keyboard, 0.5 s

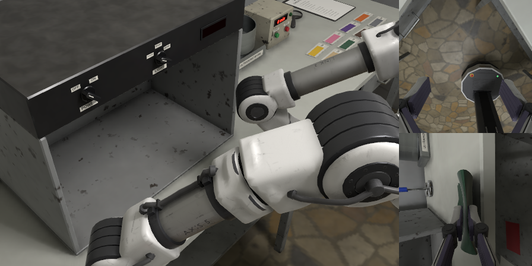R 319 909 1013, -37 47 80, 37 86 -34, 7. L -99 680 302, 0 100 0, -5 0 100, 96. Camera 1800, 1 66 75, 100 -1 0

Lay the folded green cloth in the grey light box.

R> a42 r72 s9 x3
